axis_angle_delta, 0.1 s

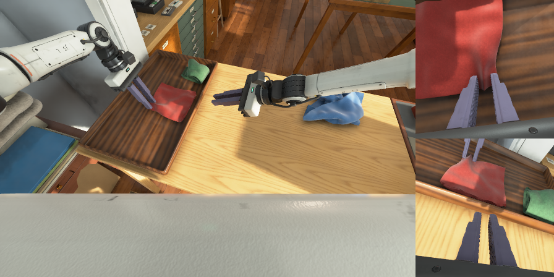R 553 -32 72, 38 75 -54, 92 -29 24, 13. L 581 234 23, -6 -31 -95, -95 30 -4, 21. Base. Head 0 60. Camera 137 0 505, 50 0 -87, 0 -100 0

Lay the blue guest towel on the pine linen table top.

left position: -0.2 0.1 0.0; gripper: 2.5
base: 0.0 0.0 0.0
